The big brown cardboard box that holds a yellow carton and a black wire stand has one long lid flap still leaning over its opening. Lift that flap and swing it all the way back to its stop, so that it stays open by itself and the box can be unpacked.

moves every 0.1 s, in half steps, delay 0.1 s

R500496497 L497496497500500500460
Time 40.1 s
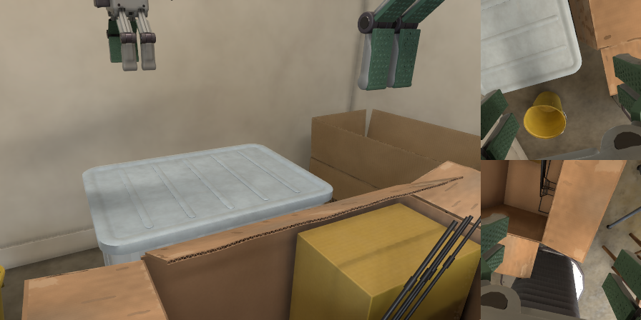C521 R538513308500600500546500411112e534496216 L454521408500600500546500411112e367504376

L502498493501500499460
L505498485503500500460e496488501
R497498497 L512500475504500499460e491474503
L517500468507502499460e486464502
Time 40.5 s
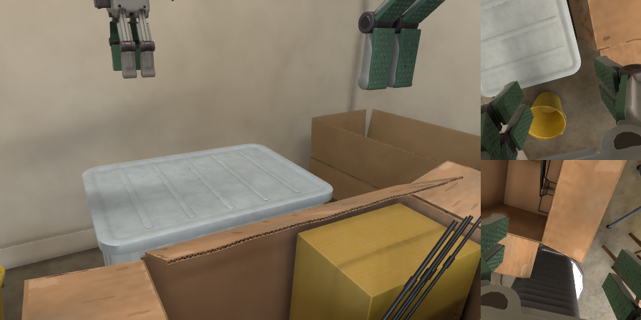C521 R538513308500600500546500411112e534496216 L455521406500600501546501411072e367503376

L521502461509502497460e489460502
L524504453509502497460e494468503
L530506447509502497469e507488504
L534512443510502496500e520502506
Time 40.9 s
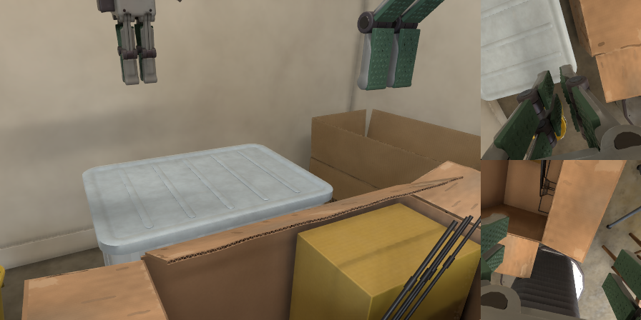C521 R538513308500600500546500411112e534496216 L460522398501600507545506411006e364495377

L537514440510502496500e525518507
L538516435511502495500e530528505
L539516431513502496500e539530507
L542520428513502496500e545532507
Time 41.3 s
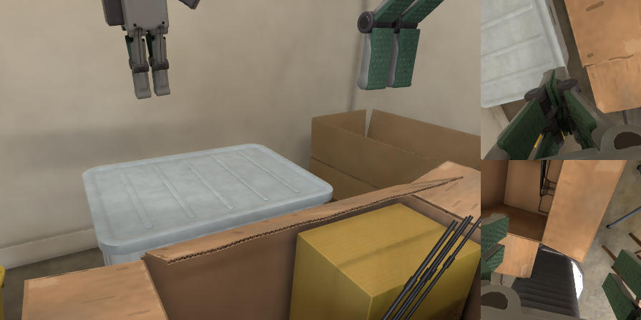C521 R538513308500600500546500411112e534496216 L468526385503599516544513411000e369497378

L545522428513502496500e551532507
L546528427516504496500e555532506
L546532427516504496500e564532504
L548534425516504496500e571540500
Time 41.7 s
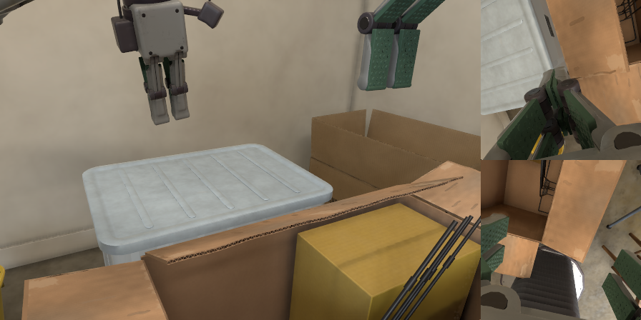C521 R538513308500600500546500411112e534496216 L477532371506596526542521412000e379503379

L551540428514502495500e575550493
L552546432514502495500
L549550438516502496500
L549556441516504496500
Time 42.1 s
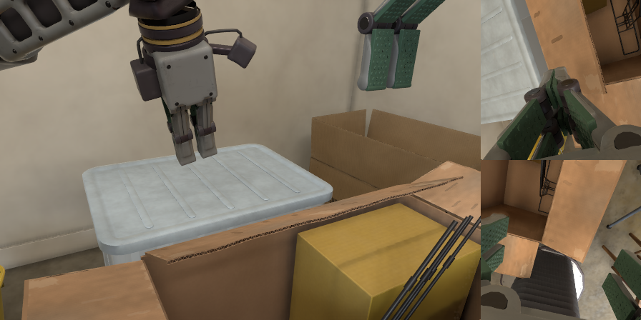C521 R538513308500600500546500411112e534496216 L488541356509593536542530414000e394513378

L547562448516504496500e559542478
L542566458513504496500e551518485
L536568469513502496500e539512489
L529570484513502496500
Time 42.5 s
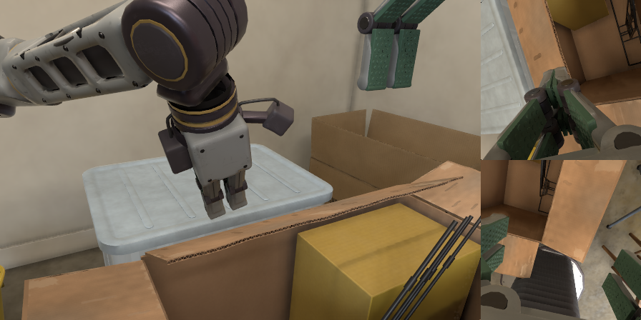C521 R538513308500600500546500411112e534496216 L498555346511588546540538417000e407521374

L524570497513502496500
L519568509513502496500
L515560516510504496500
L509554522509504497500
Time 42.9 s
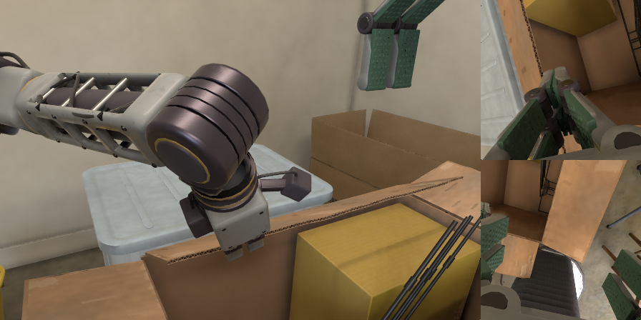C521 R538513308500600500546500411112e534496216 L503570346514583554540545420000e412526371

L503546524509502497500
L502538523509500497500
L501528521506500497500
L499520517504502499500
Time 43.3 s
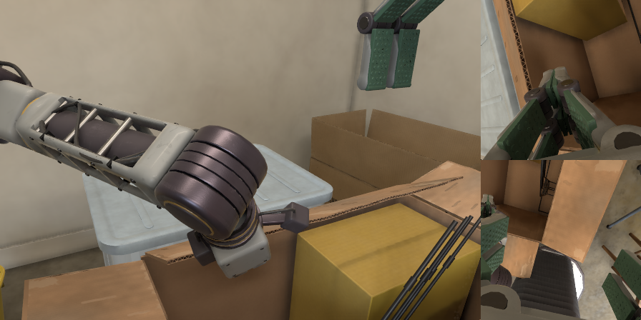C521 R538513308500600500546500411112e534496216 L505580351516579559540549423000e410528370

L497510511
L498502504
hold
hold
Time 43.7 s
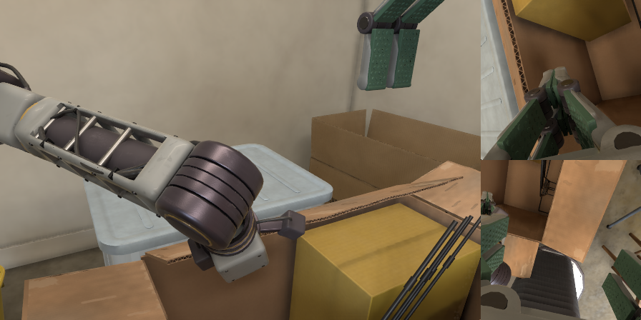C521 R538513308500600500546500411112e534496216 L505582353517579560540550423000e409528370

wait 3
L500494497
L500492497
hold
L499496499
hold
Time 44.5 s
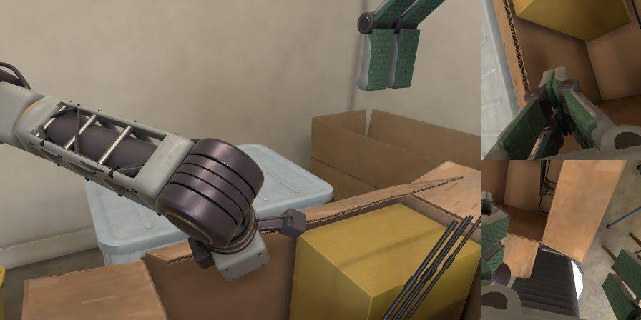C521 R538513308500600500546500411112e534496216 L505582353516579560540550423000e409528370

L497496500
L494486508497500497500
L492478515493500496500
L489472518493500496500
L488468519492500497500
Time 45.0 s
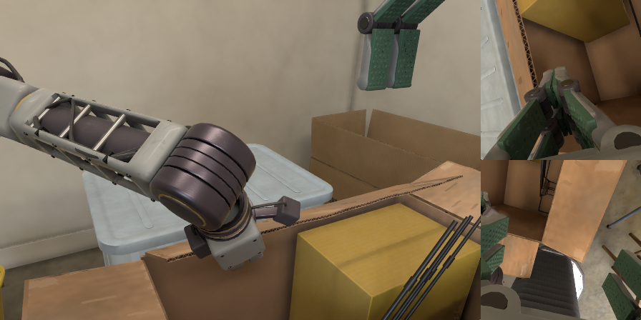C521 R538513308500600500546500411112e534496216 L504579355518580557541547422000e406527371

L488464522490500495500e471470519
L489460524489500494500
L488458525488500493500
L486458526488500493500
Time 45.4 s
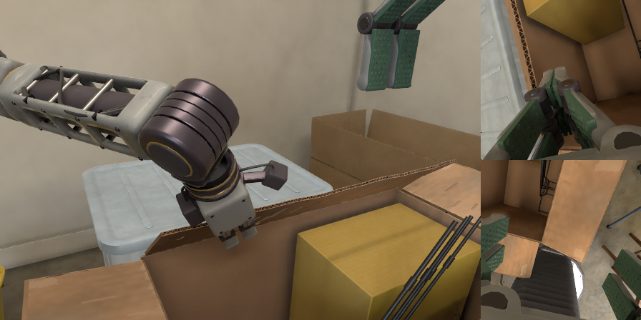C521 R538513308500600500546500411112e534496216 L501572360521583551542539418000e400521375

L483458532485500492500
L480456535485500492500
L477456540485500492500
L477458543483500491500
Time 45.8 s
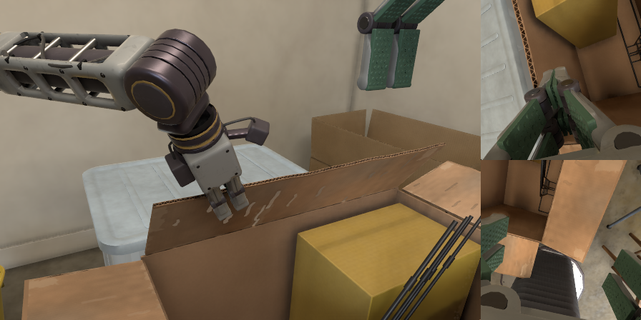C521 R538513308500600500546500411112e534496216 L498564367526587542544528415000e390513378

L477462546483500491500
L476466547483500491500
L473472550483500491500
L470476553483500491500
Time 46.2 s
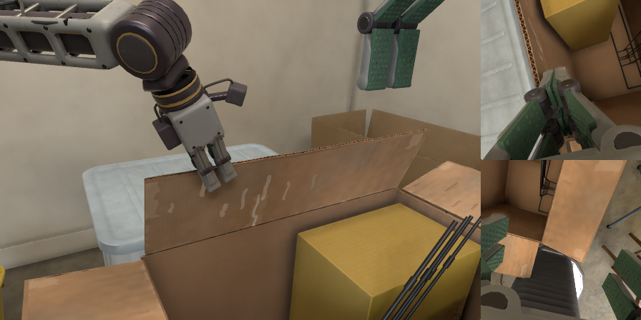C521 R538513308500600500546500411112e534496216 L493557377532590531546514412000e377502379

L470482553483500491500
L470488553483500491500
L470494550483500494500
L473498547485500492500
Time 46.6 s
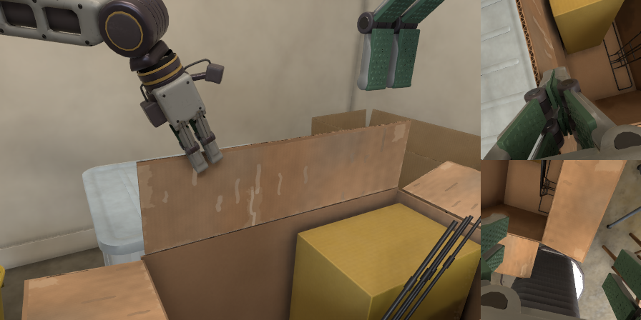C521 R538513308500600500546500411112e534496216 L487554388538590520546501411000e366491378

L476502547488500493500
L476504544489500494500
L477506540489500494500
L479508536490500495500
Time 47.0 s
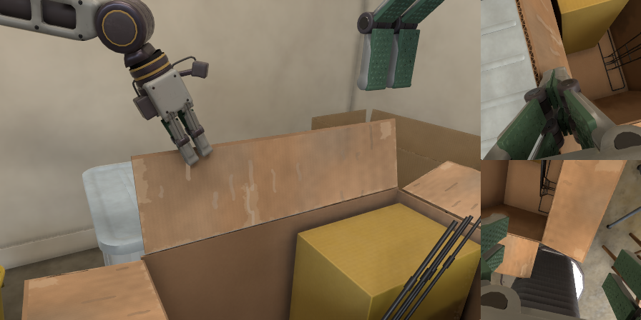C521 R538513308500600500546500411112e534496216 L482556398542590511546490412000e360484376

L482510531493500496500
L484510526494500497500
L487508518496500498500
L490504512496500498500
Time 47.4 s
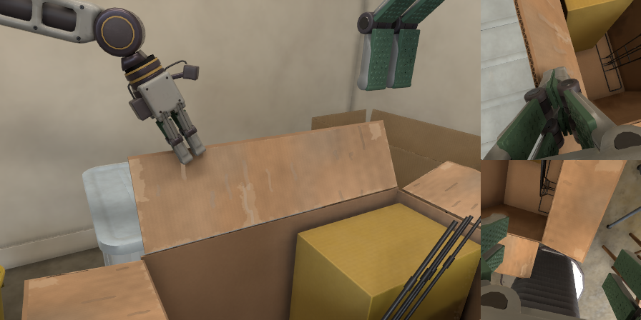C521 R538513308500600500546500411112e534496216 L478558404545589506545483412000e358482375

hold
hold
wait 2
L499496499
L496500504
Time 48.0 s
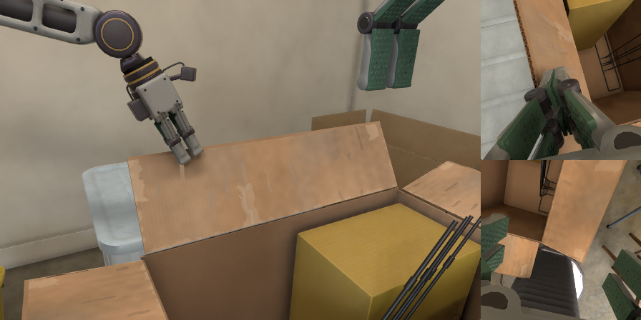C521 R538513308500600500546500411112e534496216 L477559406545589505545482413000e358482374

L493502510499500499500
L491504511497500497500
L491504514496500498500
L494502508
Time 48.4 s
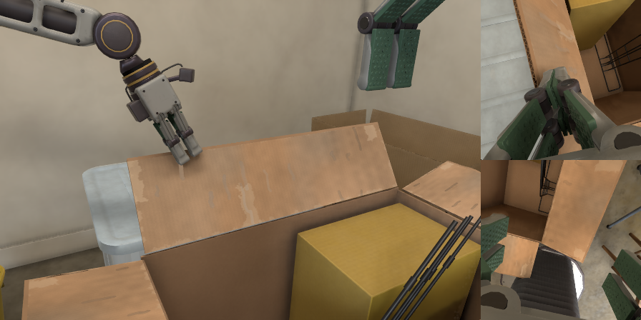C521 R538513308500600500546500411112e534496216 L476560407546589504545481413000e357481374

hold
hold
hold
L497500503499500499500
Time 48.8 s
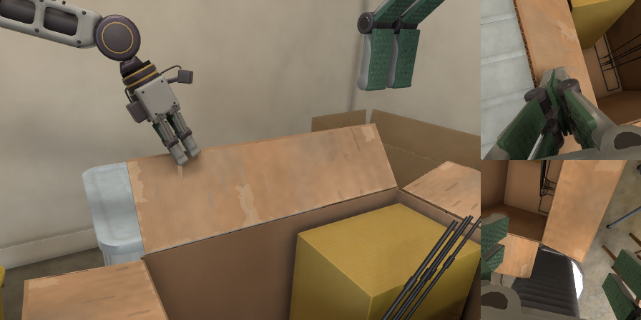C521 R538513308500600500546500411112e534496216 L476561409546589503545479413000e358481374

L494506508497500497500
L491508511497500497500
L491506511497500497500
hold
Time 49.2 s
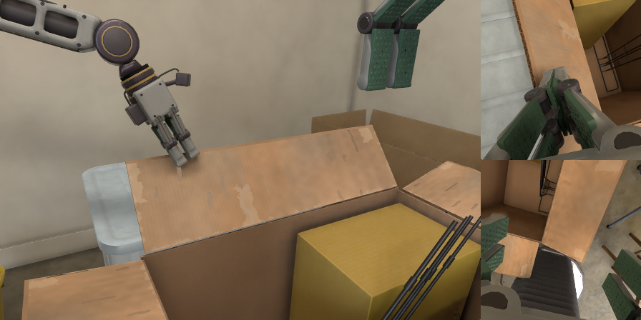C521 R538513308500600500546500411112e534496216 L475563411547588501545477414000e358481374

hold
hold
L497502503497500500500
L494506508
L494510511496500498500
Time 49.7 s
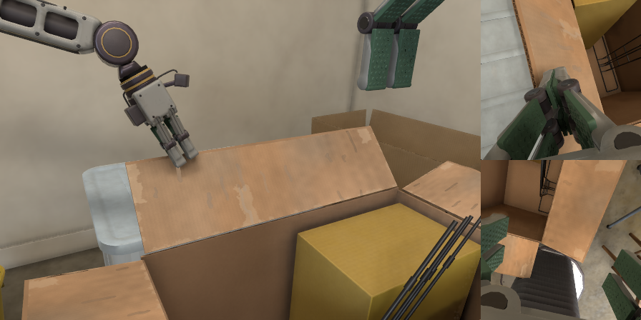C521 R538513308500600500546500411112e534496216 L474563412548588500545476414000e358482374

L494510508
L496506504499500499500
hold
hold
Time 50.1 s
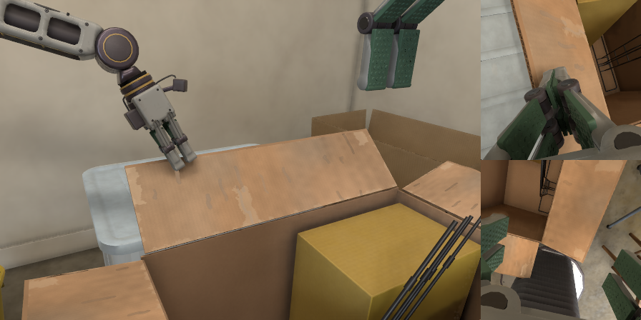C521 R538513308500600500546500411112e534496216 L473566414549587498544473414000e358483375

hold
L497500503
L496506507499500499500
L494510508
L494510508499500499500
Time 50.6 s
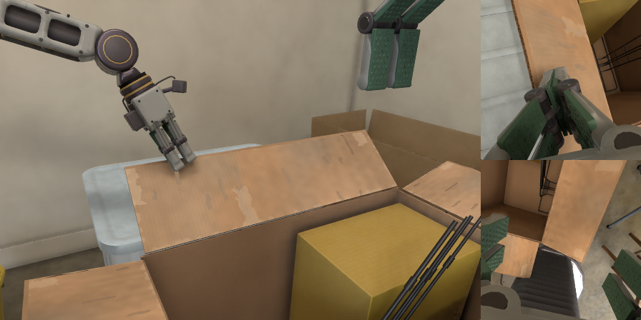C521 R538513308500600500546500411112e534496216 L473567415549587497544473415000e358483375

L496504504
hold
L499496499500500500500
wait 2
L499500501
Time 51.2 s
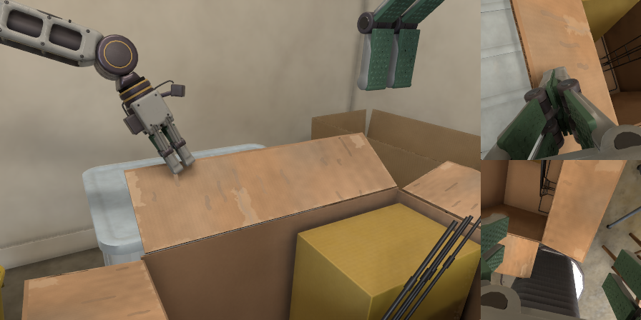C521 R538513308500600500546500411112e534496216 L472569416550587497544471415000e359484375

L497506506499500499500
L496512507
L494510505499500499500
L496504504
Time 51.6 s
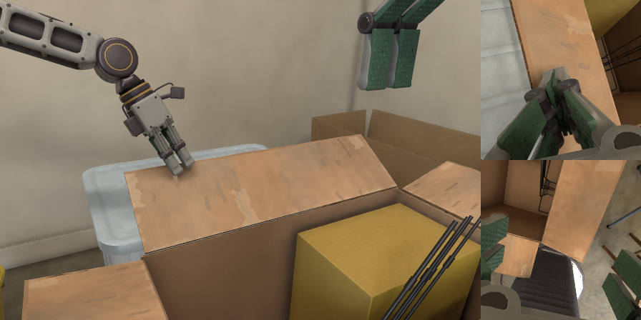C521 R538513308500600500546500411112e534496216 L471571417550586496544470415000e359484375

hold
hold
hold
L497504500
L496510504497500500500
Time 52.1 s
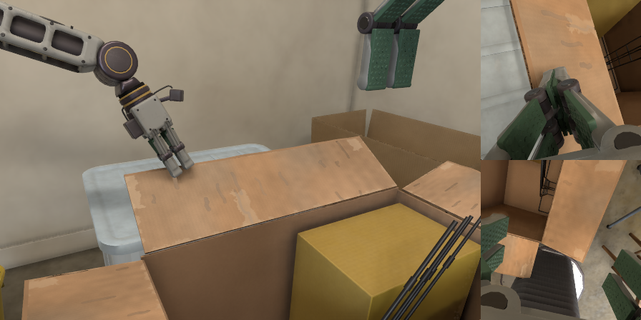C521 R538513308500600500546500411112e534496216 L471572418550586495544470415000e359485375

L494514505
L496512504499500499500
L497506500
hold
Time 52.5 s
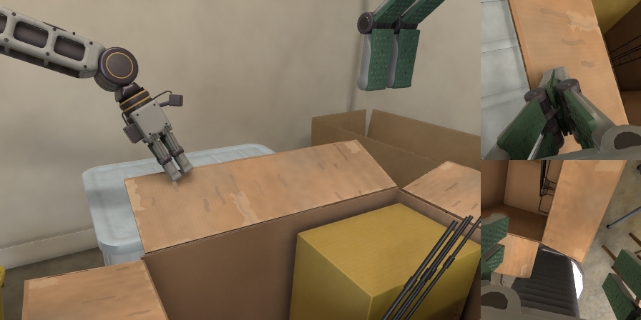C521 R538513308500600500546500411112e534496216 L470575419551586494543468416000e360486375

hold
L499500501
L497506503499500499500
L497510503
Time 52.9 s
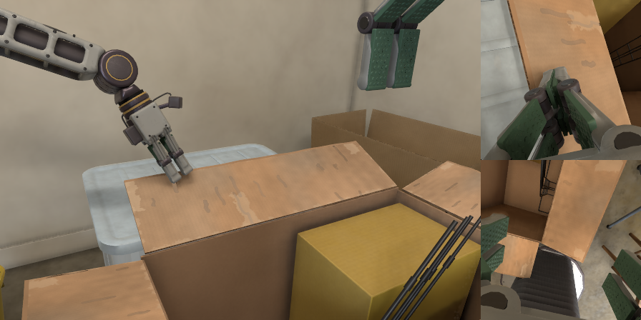C521 R538513308500600500546500411112e534496216 L470576420551586494543468416000e360486376

L497510503
hold
hold
hold
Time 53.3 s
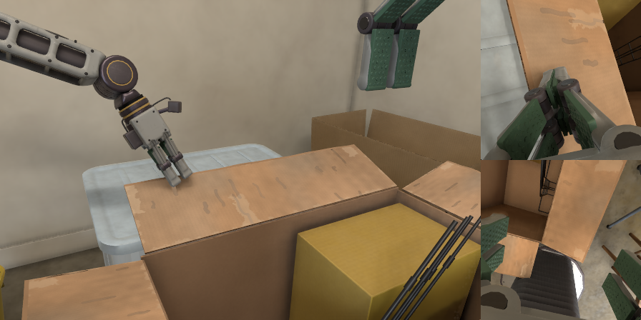C521 R538513308500600500546500411112e534496216 L470578420551586493543467416000e361488376

L500502500499500499500
L497508503
L497512503497500500500
L496510501
L497504500
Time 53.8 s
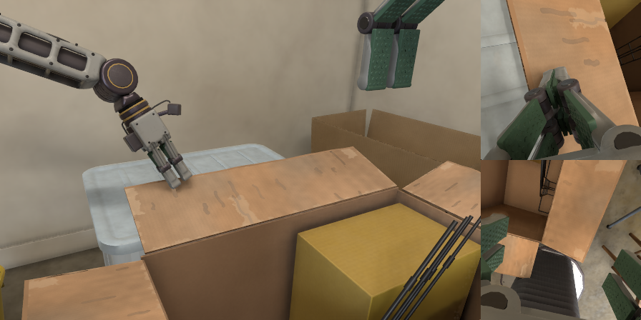C521 R538513308500600500546500411112e534496216 L469580421552585492543466416000e362489376

hold
hold
L497502500
L499508501499500499500
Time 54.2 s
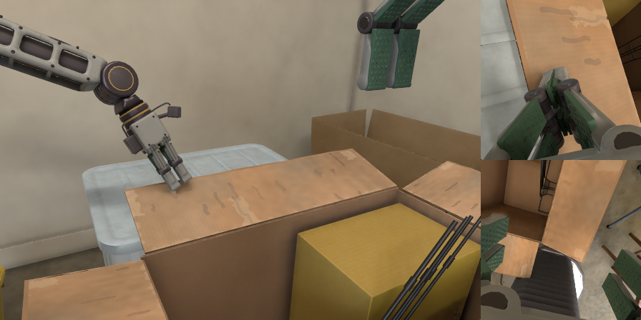C521 R538513308500600500546500411112e534496216 L469581421552585492543466416000e362489376

L497512503
L497510500
L497504500
hold
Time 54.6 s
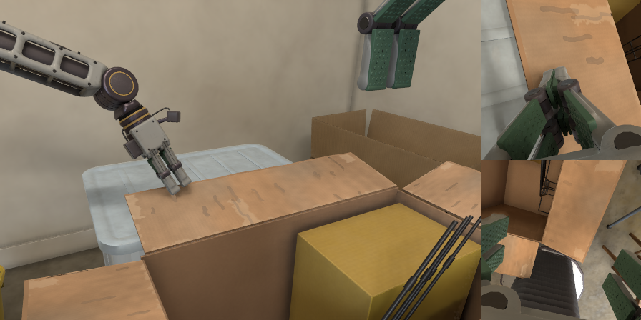C521 R538513308500600500546500411112e534496216 L469584422552585491543465417000e363491376

hold
hold
L499502499499500499500
L500508500
L500512500
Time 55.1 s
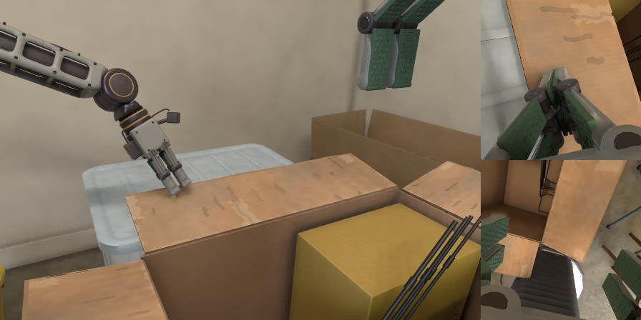C521 R538513308500600500546500411112e534496216 L468585422553585491543464417000e363491376

L500510500
hold
L499500499
L499496499499500499500
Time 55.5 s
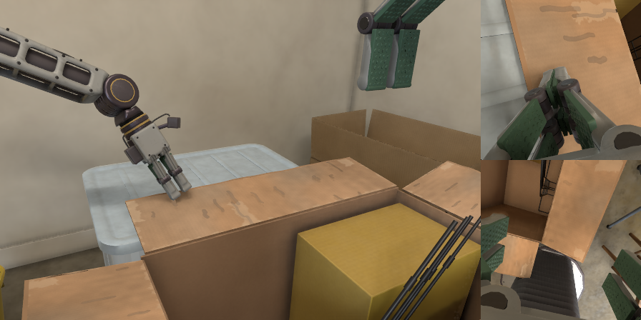C521 R538513308500600500546500411112e534496216 L469587422553584490543464417000e364493377

hold
L500496497500500500500
hold
hold
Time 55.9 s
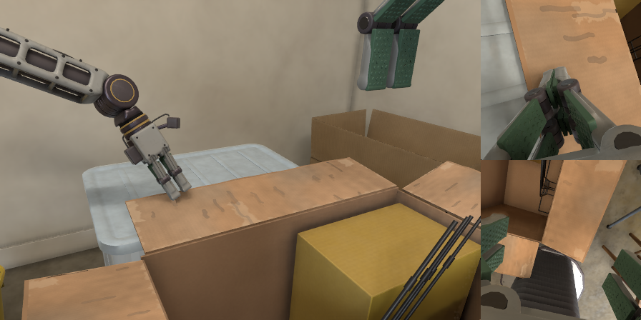C521 R538513308500600500546500411112e534496216 L469587422553584490543463417000e364493377

L500502500
L499508501
L499510501499500499500
L499508499
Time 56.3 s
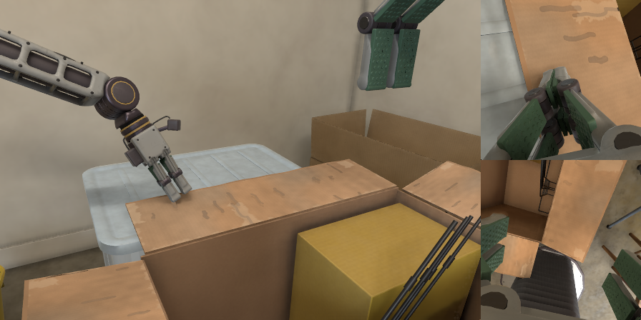C521 R538513308500600500546500411112e534496216 L469589423553584490542463417000e364494377

L499504499
hold
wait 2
L500500497
L499504496
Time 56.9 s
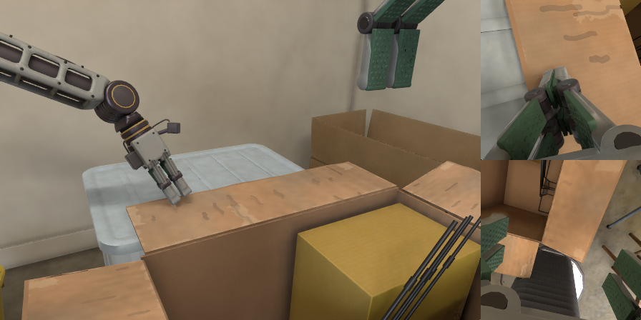C521 R538513308500600500546500411112e534496216 L469590423553584489542463418000e365495377

L499506496
L500506497
hold
L500498497
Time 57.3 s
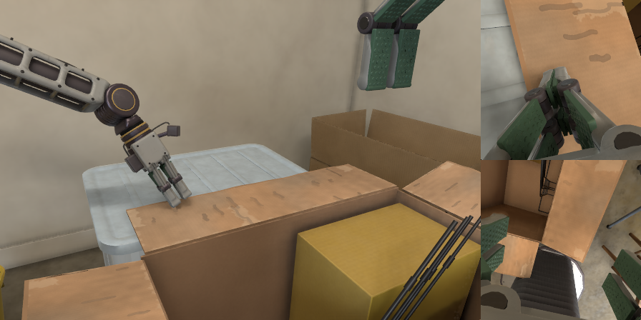C521 R538513308500600500546500411112e534496216 L469592422553584489542463418000e365496377

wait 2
L500502497
L502504496
L502508496
L502510496
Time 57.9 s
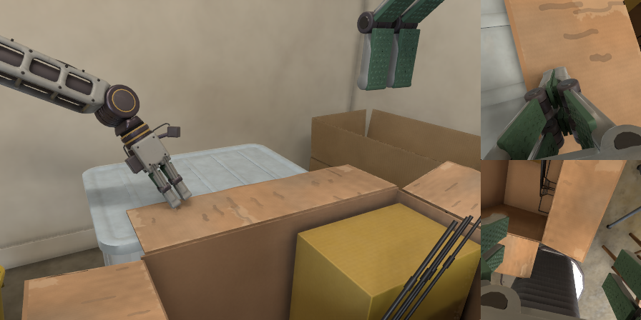C521 R538513308500600500546500411112e534496216 L469592422553584490542463417000e365496377

hold
R500498500
hold
hold
L502500496501500501500
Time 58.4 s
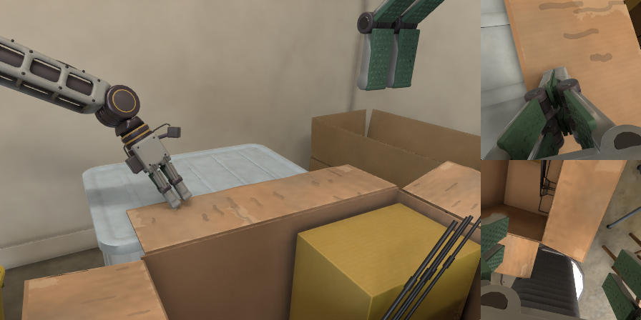C521 R538513308500600500546500411112e534496216 L469592422553584489542463418000e365496377

L503490497
L501472499503500503500
R499496496 L499454499504500504500
L494440500505500506500
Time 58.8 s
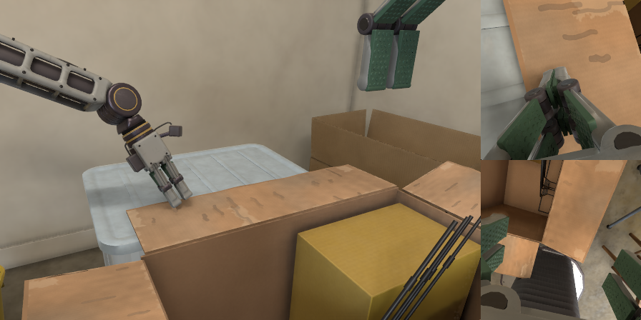C521 R538513309500600500546500411112e534496216 L469591422552585490543464417000e365495377

L493434498504500507500
L493428496504500507500
L492424494505502509540
L489418494505502509540
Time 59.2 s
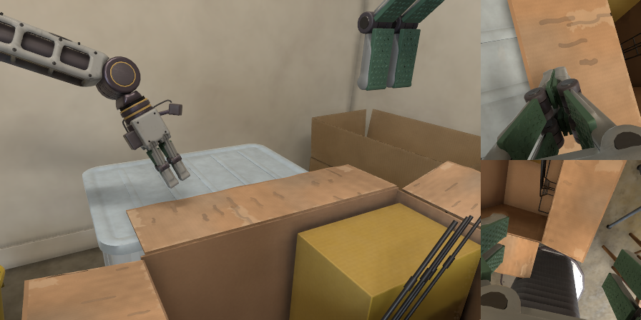C521 R538513308500600500546500411112e534496216 L468578422547588493545469416000e362488376

L488416493505502509540
L486416491507502510540
L483416491507502510540
L479418489507502510540e483480491
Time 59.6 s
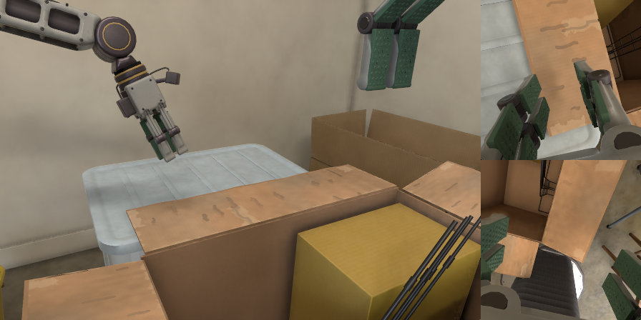C521 R538513308500600500546500411112e534496216 L465561421541591497545476414051e357481374

L479418487505502509540e482484489
L476422486505502509530
L473430489504502510500
L473438489504502510500
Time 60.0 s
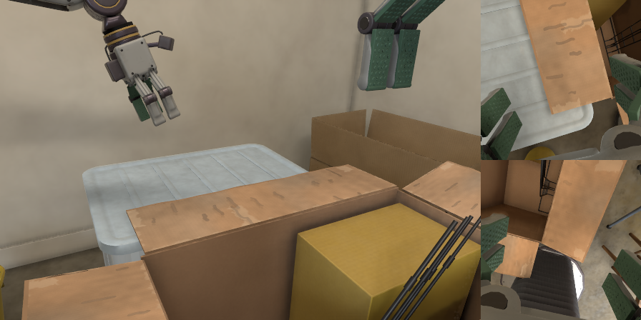C521 R538513308500600500546500411112e534496216 L461545419535594501546483413111e352475371

L476444489505502509500
L478448488504502507500
L481454488503500506500
L486466491501500504500
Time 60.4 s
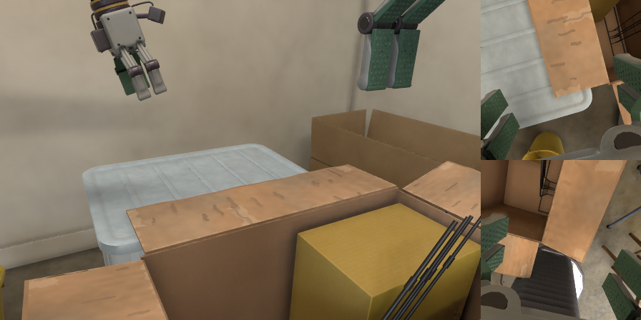C521 R538513308500600500546500411112e534496216 L456533417529596504546489412112e349471369

L490476493
L495486494501500501500
hold
hold
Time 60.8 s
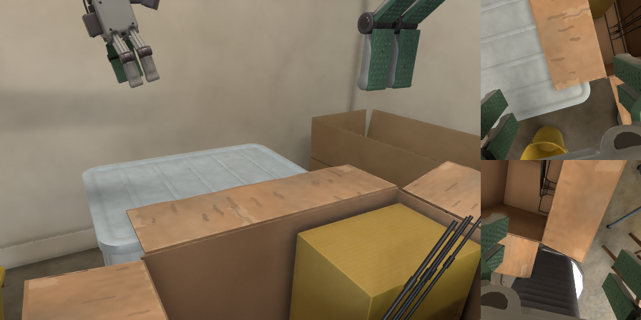C521 R538513308500600500546500411112e534496216 L454528416527596505546491412112e348469367

hold
hold
hold
hold
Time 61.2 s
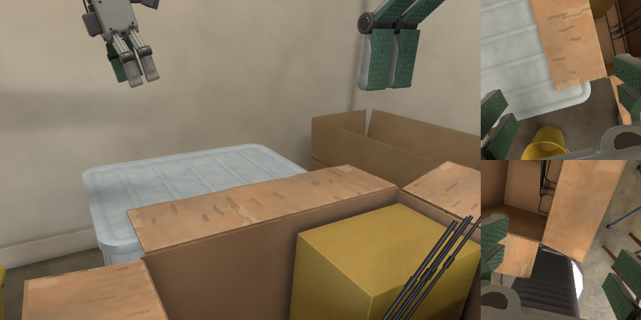C521 R538513308500600500546500411112e534496216 L454528416527596505546492412112e348469367

hold
hold
hold
hold
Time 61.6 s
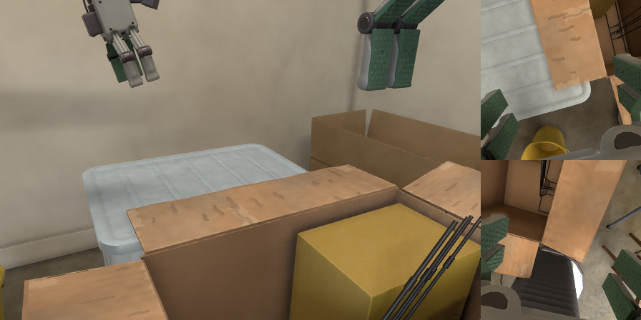C521 R538513308500600500546500411112e534496216 L454528416527596505546492412112e348469367

done
